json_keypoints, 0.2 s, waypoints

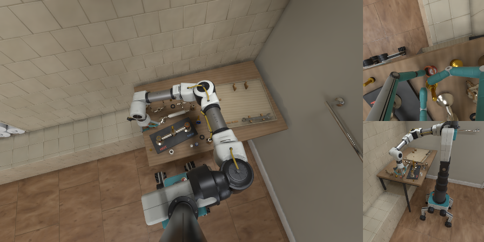R 473 86 774, 0 0 -100, 68 -74 0, 8, tips 0 0 199, 13 8 146, -14 8 146. Base. Camera 56 -21 1865, 34 -11 -93, -30 -95 0
{"arm": {"points": [473.6, 86.3, 893.8, 463.9, 96.3, 773.8, 483.0, 75.6, 773.8], "thumb": [0.0, 0.3, 199.1], "index": [13.2, 8.1, 146.2], "middle": [-13.6, 7.8, 146.2]}, "base": [0.0, 0.0, 0.000]}

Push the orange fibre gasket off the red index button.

{"arm": {"points": [474.3, 86.2, 892.0, 464.6, 96.3, 772.0, 483.7, 75.3, 772.0], "thumb": [0.0, 0.0, 199.8], "index": [12.8, 8.3, 146.9], "middle": [-13.6, 7.9, 146.1]}, "base": [-0.1, -0.1, 0.000]}
